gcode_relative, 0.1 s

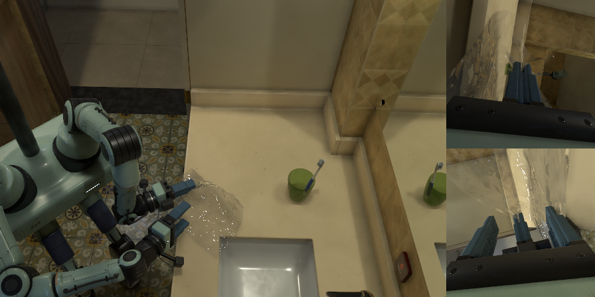R 350 228 833, -20 97 -17, 3 -16 -99, 74. L 278 317 831, 27 96 -2, 0 2 100, 3. Camera 918 -158 1961, -46 45 -77, 69 73 1

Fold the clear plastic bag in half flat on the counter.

T1 G91 G1 X0.0 Y0.0 Z0.0 A0.0 B0.0 C0.0 S75.0
T2 G91 G1 X0.0 Y0.0 Z0.0 A0.0 B0.0 C0.0 S5.0
